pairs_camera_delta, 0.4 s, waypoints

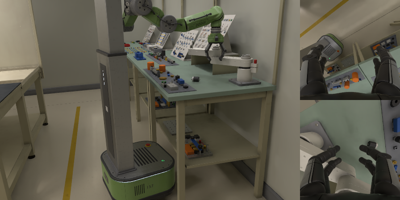R 394 -253 1602, 5 95 30, -99 0 15, 47, tips 19 -32 147, 18 31 146, -18 32 146, -18 -32 147. L -326 -443 2111, 5 95 30, 33 -30 90, 126, tips 18 74 147, 18 -74 147, -18 -74 147, -18 74 147. Base. Camera 1196, -4 -95 -30

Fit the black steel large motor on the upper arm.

R: position x=-49 y=+25 z=+29 rotation rx=-1.9 ry=-38.0 rz=-11.8 grip=+1 thumb thumb_x=+0 thumb_y=+0 thumb_z=+0 index index_x=+0 index_y=+0 index_z=+0 middle middle_x=+0 middle_y=+0 middle_z=+0 ring ring_x=+0 ring_y=+0 ring_z=+0 | L: position x=-1 y=+0 z=+0 rotation rx=+0.4 ry=+0.1 rz=+0.3 | base forward=+0 left=+0 turn_left=+0.0
